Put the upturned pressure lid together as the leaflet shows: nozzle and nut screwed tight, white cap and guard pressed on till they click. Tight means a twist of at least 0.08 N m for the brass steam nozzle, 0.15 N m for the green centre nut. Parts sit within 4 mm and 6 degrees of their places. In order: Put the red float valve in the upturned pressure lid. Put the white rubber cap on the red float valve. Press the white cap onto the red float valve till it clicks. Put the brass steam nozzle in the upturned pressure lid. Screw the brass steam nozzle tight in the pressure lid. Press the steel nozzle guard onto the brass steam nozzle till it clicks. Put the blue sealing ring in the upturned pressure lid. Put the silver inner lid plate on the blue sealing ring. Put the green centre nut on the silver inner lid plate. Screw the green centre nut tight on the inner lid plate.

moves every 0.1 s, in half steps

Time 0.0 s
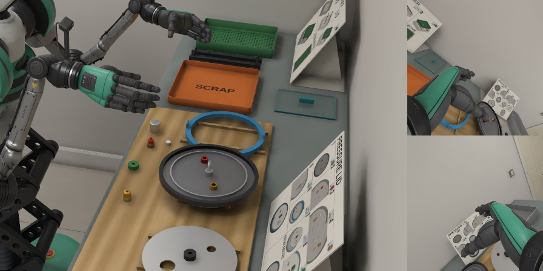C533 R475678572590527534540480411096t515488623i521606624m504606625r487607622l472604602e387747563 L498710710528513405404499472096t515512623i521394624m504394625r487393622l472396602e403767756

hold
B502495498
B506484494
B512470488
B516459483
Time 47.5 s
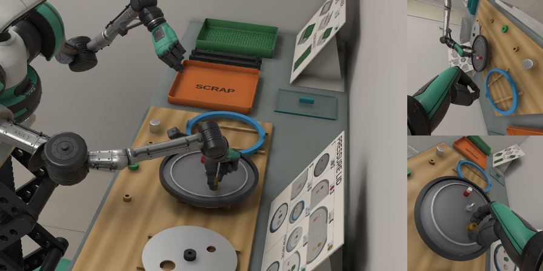C533 R519762602501600501530499596023t515528625i524566625m506566625r490540566l478539559e433719558 L492732696564577502498499600000t512459623i517451625m507455563r490457556l478458551e411750748

R501498502500468500500
hold
R499498498
hold
R499500498500502500500t500506500i500495500m500495500
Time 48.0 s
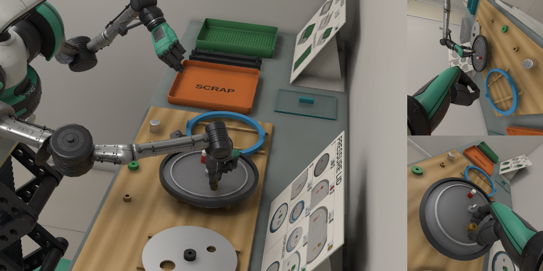C533 R519762602501600501522499598022t515528625i524566625m506566625r490540566l478539559e435717564 L492732696564577502498499600000t512459623i517451625m507455563r490457556l478458551e411750748

R502500499502504499500
R502500499502508499500t500506500i500495500m500495500
R500500500500514500500t500502499i499499500m500499500
R499500498500534500500t501508498i499497499m500498499r500500499e479508454
R499500498500566500500t501513496i499495498m500496498r500500497l501500497
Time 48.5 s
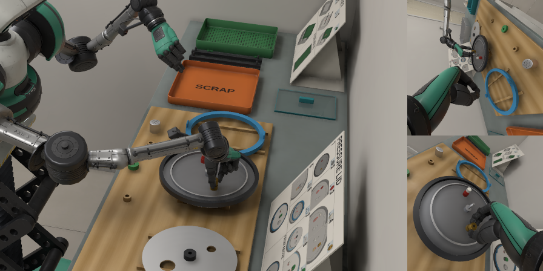C533 R520762602501600501542499591014t515533625i524562626m506562625r490540566l478539559e433719558 L492732696564577502498500600000t512459623i517451625m507455563r490457556l478458551e411750748

R497500499500586500500t502515495i499493497m500494497
R498500501502592499500r500500497
R498500501502594499500t502514496i498491498m499494498r500500497l501500498
R499500503502594499500i498491498r500500497l500501498
R501500502502596499500r500500497l500500498
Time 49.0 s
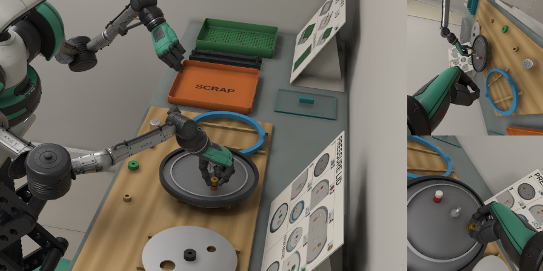C533 R519762602501600502596499528013t514534624i524562626m506561625r491540561l479540554e426719545 L492732696564577502498500600000t512459623i517451625m507455563r490457556l478458551e411750748

R500500500500600500500r500500497l500500498
R500500500500604500500
R500500500500606500500r499501498l500501498
R502500499500606500500
R502500499498608501500e541490596
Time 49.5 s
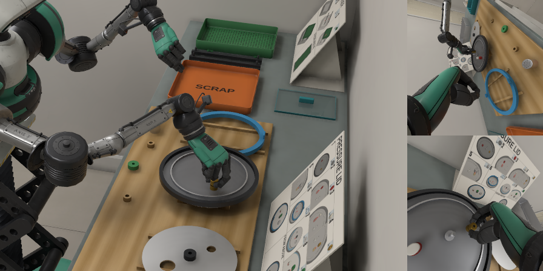C533 R519763603501600503578501438012t514533625i524561625m506560625r490540557l479541552e433719558 L492732696564577502498499600000t512459623i517451625m507455563r490457556l478458551e411750748

R502500499499606503500t503515495r500501499l500501499
R500498500499598503500
R499500498499588503500
R499500498499574503500t504516495r500502499e512468605
R499500498499544503500
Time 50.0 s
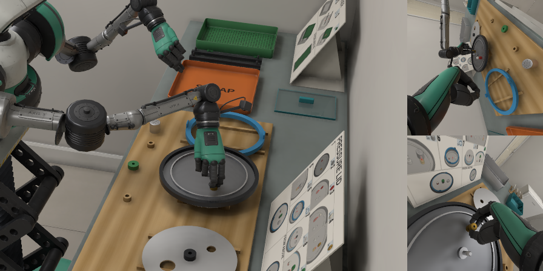C533 R519763603501600502511502401012t513533624i524561625m506560625r490542556l478541551e440715586 L492732696564577502498499600000t512459623i517451625m507455563r490457556l478458551e411750748

hold
R499498496500502500500
hold
hold
R500500500500500500500
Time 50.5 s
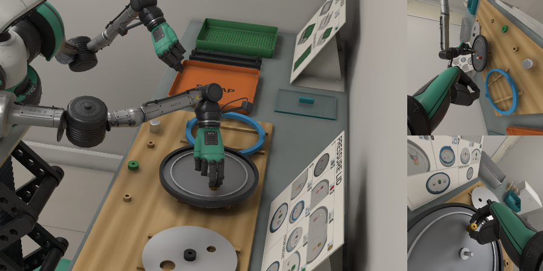C533 R519763603502600502508501400012t513533624i524561625m506560625r490543556l478541551e440713588 L492732696564577502498500600000t512459623i517451625m507455563r490457556l478458551e411750748

hold
Rt506516495m500496498
hold
Rt505513496i499494498m500497499
R499500498501498502500t501505499i500498499m500499500
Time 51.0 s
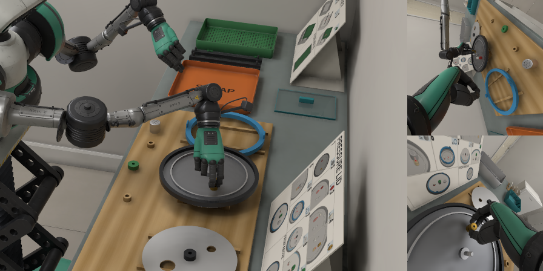C533 R519763603502600501509501400013t513532624i524561625m505560625r490543556l478541551e440714588 L492732696564577502498500600000t512459623i517451625m507455563r490457556l478458551e411750748

R499500496501496504500t500499500i500501500m500501500
R499500496501492504500t500499500m500501500e500492487
R499500498501486502500t500499500i500502500m500502500
R497500499501458502500t500499500i500503500m500503500
R497500499501428502500t500497499i500504500m500504500e489504399
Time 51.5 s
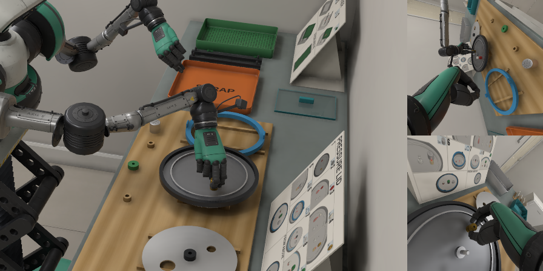C533 R519763603501600502532501405019t513529625i524564625m505563625r490543556l478541551e439713581 L492732697564577502498500600000t512459623i517451625m507455563r490457556l478458551e411750748

R497500497501408502500m500502500
R496500499501398502500t500498500
R496500501501394502500t501500500m500501500r500498504l500500503
R498498501501394502500t502501500m501501500r500499504l500499503
R500498500500394500500r500500505l501498506
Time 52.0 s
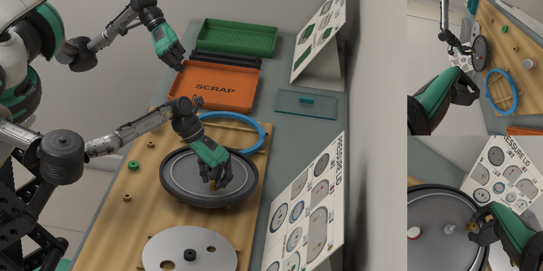C533 R518762602500600501596500472023t514527624i524566625m506565625r490542560l478541554e432715553 L492732696564577502498500600000t512459623i517451625m507455563r490457556l478458551e411750748

R499500498502394499500r500499505
R501500497503396501500r500499505l500500503
R503498497503402501500r500499503l500500502e485504480
R502498499502406499500
R503496501502408499500r500500501
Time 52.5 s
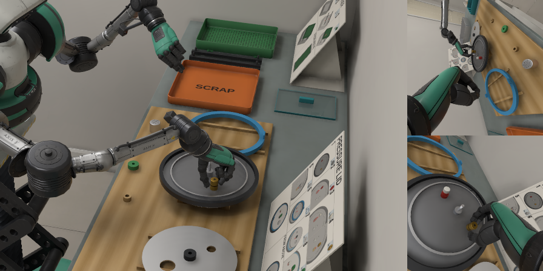C533 R519762602501600501581499559023t515528624i524566625m506565625r490540565l479539559e426717545 L492732696564577502498499600000t512459623i517451625m507455563r490457556l478458551e411751748

R504498501502408499500
R504498499502412499500
R502498499500416500500l500500501
R501498502500434500500
R499498504502466499500
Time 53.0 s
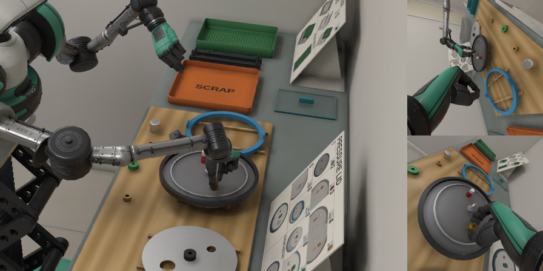C533 R519762602501600502523498597023t515528624i524566625m506565625r490541566l478539560e435717561 L492732696564577502498499600000t512459623i517451625m507455563r490457556l478458551e411750748

R500500500500490500500
hold
hold
R500498500500504500500t500505500i500495500m500496500
R501498502499508503500
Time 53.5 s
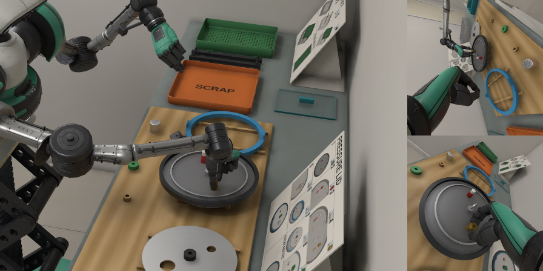C533 R519762602501600502523498597018t515530624i524564626m506563625r490541566l478539560e435717563 L492732696564577502498499600000t512459623i517451625m507455563r490457556l478458551e411750748

R498500501499510503500i500495500m500496500
R497500499500520500500i499500500m500495500
R499502498499550498500i499498500m500499500e472508438
R497502499500580500500t501507498i499495498m500497498r500500499l501500499
R494500500500592500500t502513496i499492497m499496497r500500497l501500497
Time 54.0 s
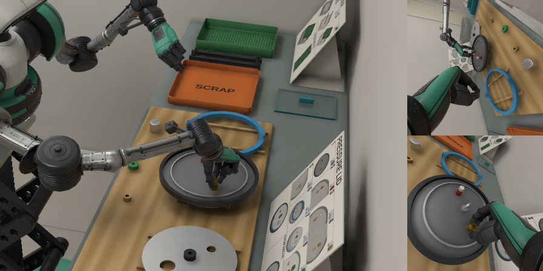C533 R519762602500600501563499577014t514533624i524562626m506562625r490541565l479539559e430718551 L492732696564577502498500600000t512459623i517451625m507455563r490457556l478458551e411750748

R494500500501592497500t503514496i499492497m499494497
R496500501501592497500i499492498r500500497l501500497
R497498503500592500500t503511497i499491498m500494498r500500497
R497498503500594500500l500500498
R499500504499600498500i498491497r500500497l500500498
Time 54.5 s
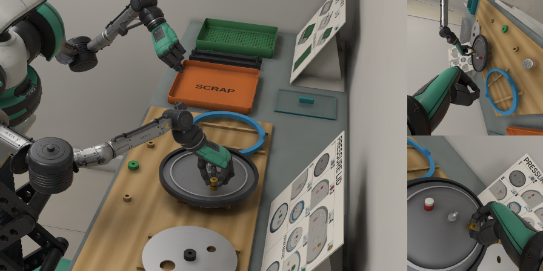C533 R518762602500600502600500503012t514534624i525562626m506561625r490540561l479540555e427715546 L492732696564577502498499600000t512459623i517451625m507455563r490457556l478458551e411750748

R499500504499604498500
R499498504497606499500r500501497l500501498
R499498504498606501500e544496591
R501498504498606501500
R501498504498602501500t504512496r499501499l500501498
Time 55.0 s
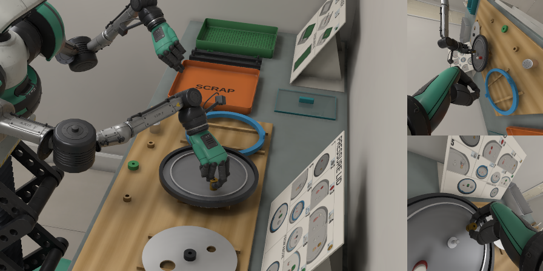C533 R518763603500600503558502419013t513533624i524561625m506560625r491541557l479541552e436715565 L492732696564577502498499600000t512459623i517451625m507455563r490457556l478458551e411750748

R499498504497592499500
R502500506498582501500e514480615
R501498504498562501500r500501499
R499498504498532501500
R499498503
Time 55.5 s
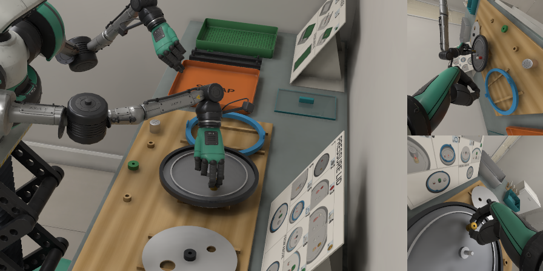C533 R518764603500600502507502400012t514534624i524562626m506560625r490543556l478541551e440712590 L492732696564577502498499600000t512459623i517451625m507455563r490457556l478458551e411750748

hold
hold
R499498503500498500500t502506498i499495498m500497499e500492494
R499498503500494500500t500501500i500499500m500499500e502490487
R500498500500492500500t500499500i500501500m500501500e499492484
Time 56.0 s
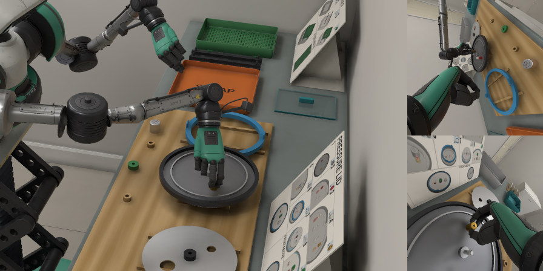C533 R518763603500600502510502401014t514533624i525563626m506561625r490543556l478541551e440711589 L492732696564577502498499600000t512459623i517451625m507455563r490457556l478458551e411750748

R500498500500484500500t500498500i500501500m500502500e500494473
R500500500500456500500t500498500i500502500m500502500
R499500498500428500500t500497500m500502500
R499500496501410502500t500498500
R499500496503400501500t500499500m500501499
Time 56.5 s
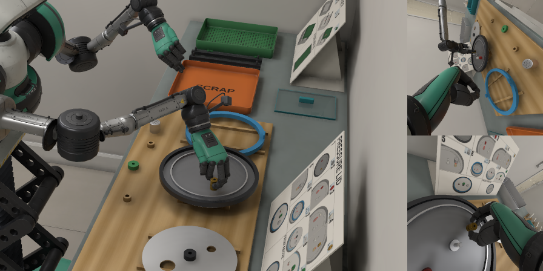C533 R519763603500600501564501423020t514530624i525565626m506564625r490543556l478541551e438710569 L492732696564577502498500600000t512459623i517451625m507455563r490457556l478458551e411750748

R497500497503396501500i500501500r500499502l500499501
R497498497502394499500t500499500m500501500r500499504l500499503
R499498498502394499500i499500500l501498506e461502422
R501500497501394502500t501499501r500499506
R502500499501398502500l500499504
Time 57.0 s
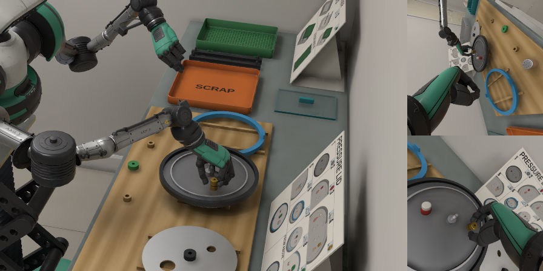C533 R518762603499600500599501511022t515528624i524566626m506565625r490541562l479539557e428711547 L492732696564577502498500600000t512459623i517451625m507455563r490457556l478458551e411751748

R504498499502406499500m501501500r500499503l500500502
R503498497504410499500r500500502l500500502
R504498499503412501500
R504498499503412501500
R503500501503414501500t500499500r500500501
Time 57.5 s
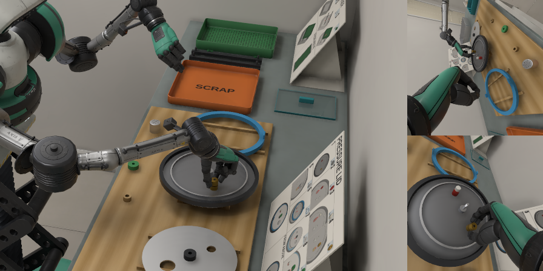C533 R519762602500600501559499581022t515528625i524566626m507566625r490541565l479539559e429716549 L492732696564577502498499600000t512459623i517451625m507455563r490457556l478458551e411750748

R503502501502418499500
R503498501500428500500
R500498500500458500500
R498498501500486500500
R499500498
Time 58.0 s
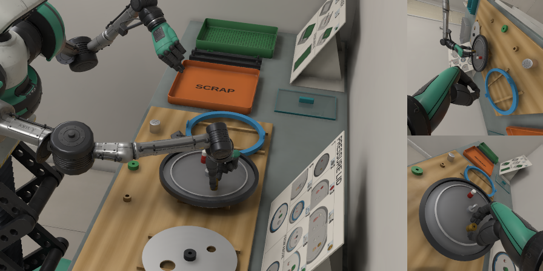C533 R519762602500600502522498598023t515528625i524566626m507566625r490540566l479539559e436715563 L492732696564577502498499600000t512459623i517451625m507455563r490457556l478458551e411750748

hold
hold
R500500500500504500500t500505500i500495500m500497501
R500500500500506500500t500506500i500493500m500496501
R500500500500510500500t500506499i500493499m500495500
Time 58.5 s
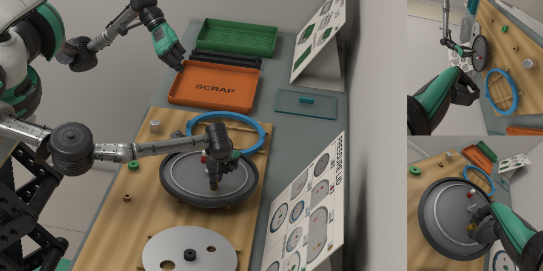C533 R520763602500600502525498597016t515531625i524562626m507563626r490540566l479539559e435716563 L492732696564577502498499600000t512459623i517451625m507455563r490457556l478458551e411750748

R500500500500520500500t500501499i500498499m500494499e487500471
R499500498499550498500m500494499
R497500499499580498500t501506499i499496499m500499499
R495500497502590499500t501512497i499492498m499498498r500500498l500500499
R496500499502590499500t502517495i498490497m499495497r500500497l501500497e474476452
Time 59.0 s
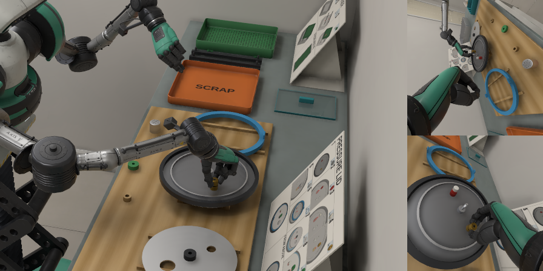C533 R519762602501600502575498566013t513533624i524561626m506561625r490540565l478539558e428716548 L492732696564577502498499600000t512459623i517451625m507455563r490457556l478458551e411750748

R496500501500590500500m499493497r500500497
R496500501499590498500t504514496i498490497r500500497l501501497e498484492
R498500501499592498500r500500497
R498500501500598500500t505513496r500500497l500500498
R499500503500604500500r500500497l500500498
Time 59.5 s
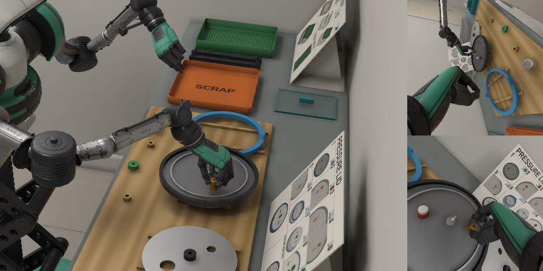C533 R519763603500600503599500486012t514534624i525561626m506560625r490540560l479540554e428711547 L492732696564577502498499600000t512459623i517451625m507455563r490457556l478458551e411750748

R499500503497606499500e539492569
R499498503498606501500i497489496r500501497l500501498
R501498502498608501500
R501498504498604501500
R499498504498592501500t504514496r499501499l500501499e525498612
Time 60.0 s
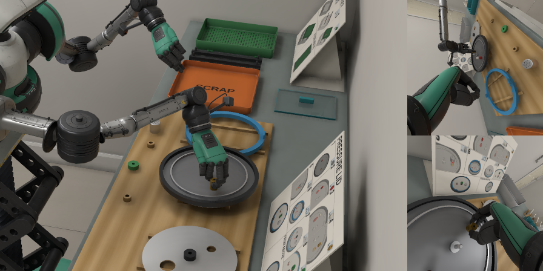C533 R519763603500600503544502410012t514533624i524561626m506559625r490541557l479541552e438712570 L492732696564577502498499600000t512459623i517451625m507455563r490457556l478458551e411750748

R499498503498582501500
R499498503498566501500
R499498503498536501500
hold
hold
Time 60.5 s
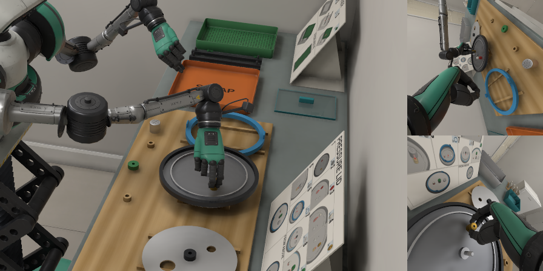C533 R518764603500600502508502400012t514533624i524561626m506560625r490542556l478541551e440711589 L492732696564577502498499600000t512459623i517451625m507455563r490457556l478458551e411750748

R499498503500498500500t504512497i499490497m500496499r500501499
R499498503500494500500t501505499i499496499m500498500r500501500
R499498503500492500500t500499500i499500500m500501500r500499500
R500498500500484500500i499501500r500499500
R500500500500454500500t500498499i500501499m500501499
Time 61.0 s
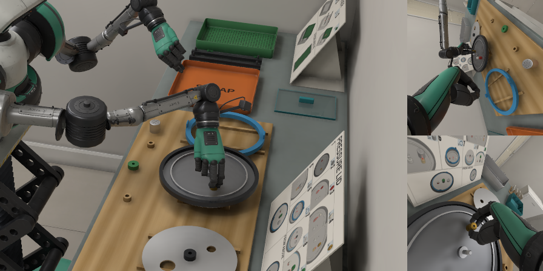C533 R518763603500600502520502402016t514532624i524564626m505562625r490541556l478541551e440711585 L492732696564577502498500600000t512459623i517451625m507455563r490457556l478458551e411750748

R499500498500424500500t500498500i500501500m500502500e490498396
R499500496501408502500t500496500i500502500m500503500
R497500497501400502500i500502500
R497502499501394502500t500498500r500499502l500499502e463496396
R499500498501394502500r500499506l500499503
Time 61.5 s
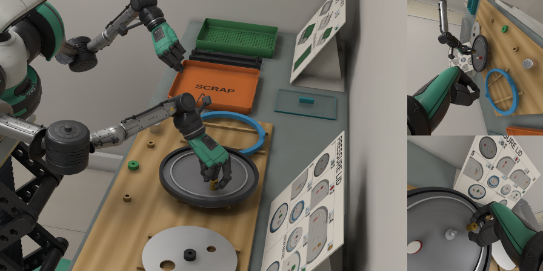C533 R518763603500600501590501456022t514528624i524566626m505565625r490541558l478541552e434711557 L492732696564577502498500600000t512459623i517451625m507455563r490457556l478458551e411750748

R501498497503394501500t501500500m501501500r500499505l501497504
R501500497502394499500l501499505
R501500497502400499500r500500502e475500460
R501498497502406499500r500500502l500501503
R504498499502410499500r500500502l500500502
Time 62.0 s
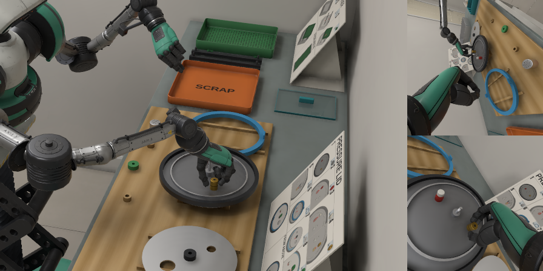C533 R519762602501600501589499545023t515528624i524566626m506566625r490540563l478540558e426712544 L492732696564577502498499600000t512459623i517451625m507455563r490457556l478458551e411751748

R504498499503412501500r500500502
R504500499503412501500r500500502
R504500499503414501500r500500502
R503500501500418500500
R501498502500430500500
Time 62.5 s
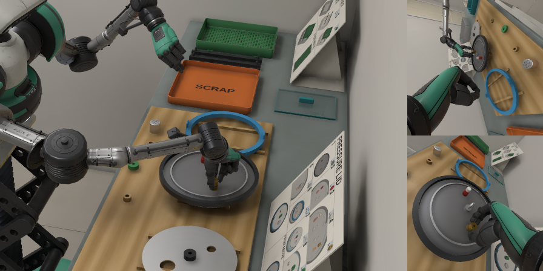C533 R520763602501600501532498595023t515528624i524566626m506566625r490540566l478539559e433716556 L492732696564577502498499600000t512459623i517451625m507455563r490457556l478458551e411750748

R499498503500462500500
R498500501500488500500
hold
hold
R502498499499504498500t500504500i500494499m500496500
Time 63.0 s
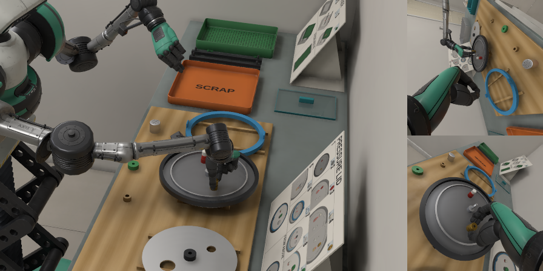C533 R519763602501600502522498598023t515528624i524566626m506566625r490540566l478539559e436715563 L492732696564577502498499600000t512459623i517451625m507455563r490457556l478458551e411750748

R503498501499508498500i500493499m500495500
R500500500500512500500t500504500i500494500m500495500
R499500498500520500500t500499500i500501500m500495500e489498472
R499500498500548500500m500495500
R497500499500578500500t501502499i499497499m500499499
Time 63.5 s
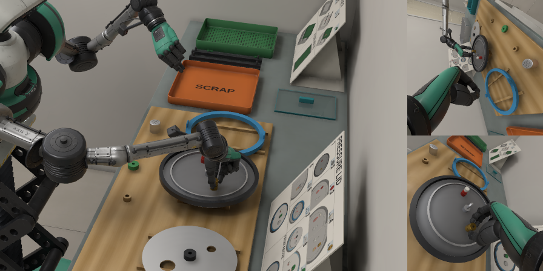C533 R520762602501600501548499587016t515529624i524563625m506559626r490540566l478539559e432715556 L492732696564577502498500600000t512459623i517451625m507455563r490457556l478458551e411750748

R496502499502590499500t501508498i499493499m500498498r500500499l501500499
R496500499502588499500t501513497i499491498m499495497r500500497l501500497e474476452
R497500499500586500500t502514497m499493497
R498500501499590498500r500500497l501500497
R498500501499594498500i498492497r500500497
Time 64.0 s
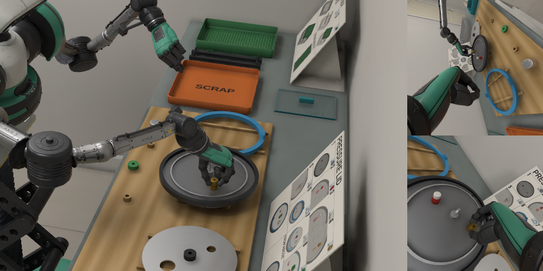C533 R519762602501600502597499524012t514533624i525560626m506560625r490540562l479539556e427710544 L492732696564577502498500600000t512459623i517451625m507455563r490457556l478458551e411750748

R498500501499598498500t503512496m500493497r500500497l500500498
R499500503500602500500i498491497r500500497l500500498
R499500503500606500500
R501500502497608499500r500501497l500501498
R501500502497606499500e540500599
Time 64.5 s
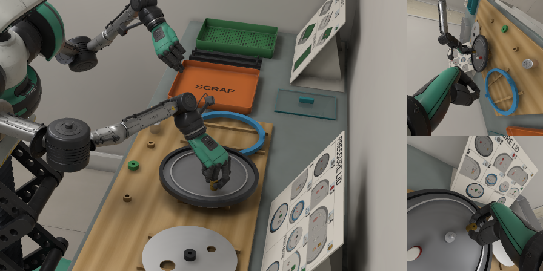C533 R519763603501600503575501434012t514532624i524560625m506559625r490540558l479540553e434710558 L492732696564577502498499600000t512459623i517451625m507455563r490457556l478458551e411750748

R499498503498604501500
R499498504498594501500m500495498r500501499l500501499
R501498504500582500500
R501498504500568500500
R499498503498540501500r499501499l500501499
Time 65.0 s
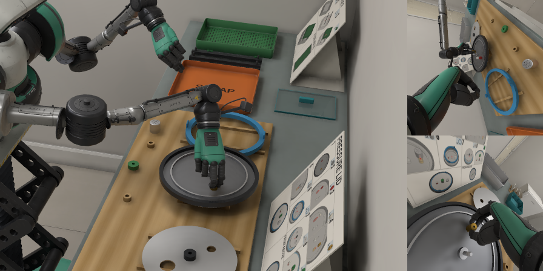C533 R519764603501600502510502400012t513532624i524560625m506559625r490541557l478541551e440711586 L492732696564577502498499600000t512459623i517451625m507455563r490457556l478458551e411750748

hold
hold
hold
R501498502500498500500t503508498i498494498m500496498r500501500
R501498502500496500500t501502500i500499500m500499500r500501500
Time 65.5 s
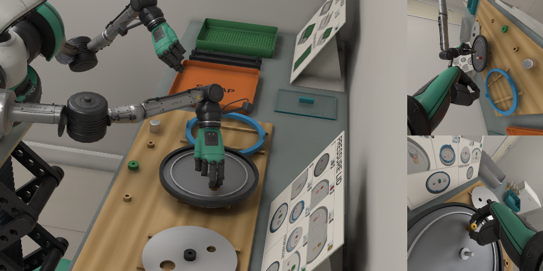C533 R519764603501600502508502400013t514532624i524560626m506560625r490542556l478542551e440711589 L492732696564577502498499600000t512459623i517451625m507455563r490457556l478458551e411750748

R499500503500492500500t500499500i500501500m500501500r500499500
R498500501500484500500t500499500i500501500m500501500r500499500
R500500500500456500500t500498500i500501500m500502500e497494432
R499500498500428500500t500497500i500502500m500502500
R499500496501410502500t500498500m500502500
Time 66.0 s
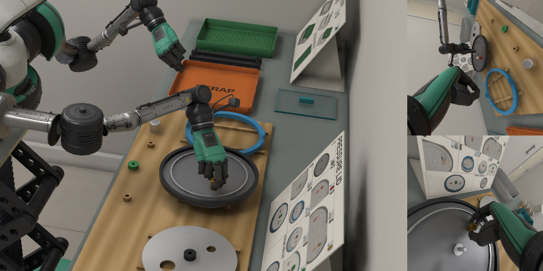C533 R519763603501600501548501412019t513529624i525563626m506563625r490542556l478542551e439710575 L492732696564577502498500600000t512459623i517451625m507455563r490457556l478458551e411750748

R499500496501400502500
R499498498501394502500i500502500m500502500r500499502l500499501e465494396
R497498499500394500500t501500500i499502499r500499504l501498505
R499498498502394499500l500499504
R501498497503394501500r500500506l501498504e464504440
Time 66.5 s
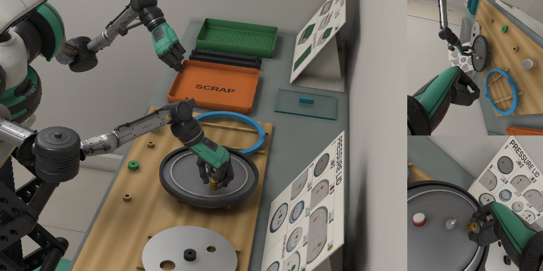C533 R518763603500600501600500491022t514529624i524566625m506565626r490540560l478540555e430710550 L492732696564577502498500600000t512459623i517451625m507455563r490457556l478458551e411751748

R501498497503400501500l501499504e475498462
R504498499502408499500r500500504l501499504
R504498499502414499500l500500502
R504498499502414499500t501499501r500500502l500500501
R504498499502414499500l500500501
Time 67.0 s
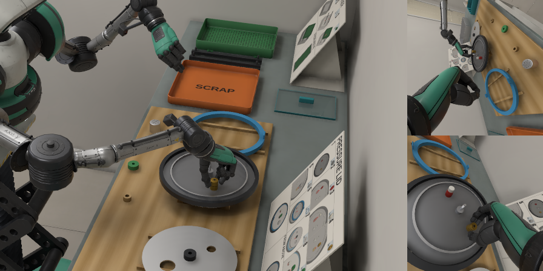C533 R519762602501600501573498568023t515528624i524566625m506565626r490540566l479539559e427713546 L492732696564577502498499600000t512459623i517451625m507455563r490457556l478458551e411750748

R502500499503416501500m501501500
R503500501501418502500
R503498501500424500500
R501498502500452500500
R498500501500482500500
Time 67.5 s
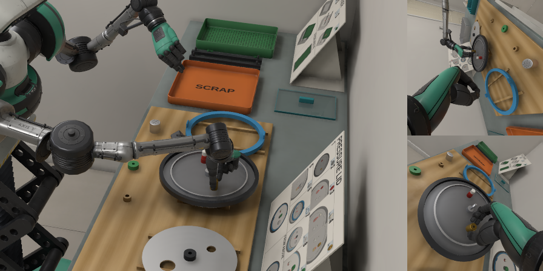C533 R520763602501600502522498597023t515528625i524566625m507566626r490540566l479539560e435715563 L492732696564577502498499600000t512459623i517451625m507455563r490457556l478458551e411750748

R499500498
hold
hold
R500498500499504498500t500504500i500499501m500497500
R501498502499506498500t500507500i500496501m500494500
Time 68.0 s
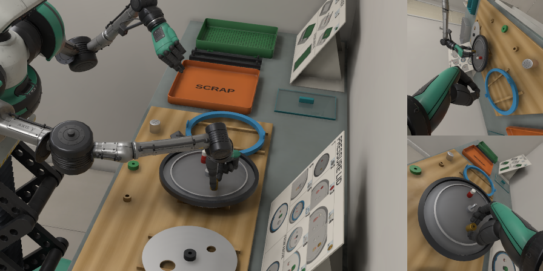C533 R520763602501600501523498597020t515530625i524566626m507564626r490540566l479539560e435715563 L492732696564577502498499600000t512459623i517451625m507455563r490457556l478458551e411750748

R498500501500510500500i500495500
R499500498500520500500t500501499i500493499m500494499e488498468
R499500498500550500500t500501499i500493500m500499500
R499500498500580500500t501512497i499496499m499496498r500500499l500500499
R497500497502590499500t502521494i498494497m499493497r500500497l501500497
